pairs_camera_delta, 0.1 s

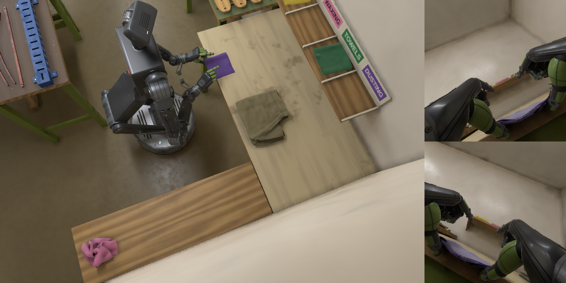R 17 -426 1772, 70 -51 51, 32 -41 -85, 62, tips 15 -6 124, 15 99 126, 6 44 75, -10 40 66, -21 40 59. L -19 -518 1800, 94 9 34, -35 33 88, 62, tips 15 6 125, 15 -99 126, 7 -44 74, -10 -40 66, -21 -39 59. Base. Camera 1624, 4 -28 -96

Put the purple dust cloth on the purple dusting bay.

R: position x=-1 y=+2 z=+7 rotation rx=-1.7 ry=-4.5 rz=-0.3 grip=-9 thumb thumb_x=+0 thumb_y=+9 thumb_z=+0 index index_x=+0 index_y=-7 index_z=+0 | L: position x=-1 y=+1 z=+7 rotation rx=-1.6 ry=-3.8 rz=+2.6 grip=-9 thumb thumb_x=+0 thumb_y=-8 thumb_z=+0 index index_x=+0 index_y=+9 index_z=+0
